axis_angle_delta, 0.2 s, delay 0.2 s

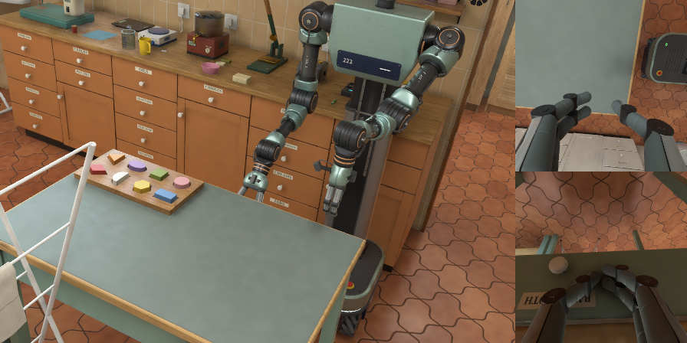R 539 -231 741, 65 0 -76, -1 100 0, 2, tips 0 -10 146, 12 9 147, -12 8 147. L 637 101 951, 5 0 -100, -100 0 -5, 28, tips 0 24 146, 12 -22 146, -12 -22 146. Base. Camera 1891 397 1811, -78 -34 -52, -45 89 9

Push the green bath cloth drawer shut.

right position: 0.8 0.1 0.1; rotation: 0.02 -0.99 -0.15 0.4; gripper: 0.7; thumb: 0.0 0.0 0.0; index: 0.0 0.0 0.0; middle: 0.0 0.9 0.3
left position: 0.0 0.0 -0.1; rotation: -0.87 0.49 0.07 0.1; gripper: 2.8; thumb: 0.0 0.0 0.0; index: 0.0 0.0 0.0; middle: 0.0 0.0 0.0
base: 0.0 0.0 0.0
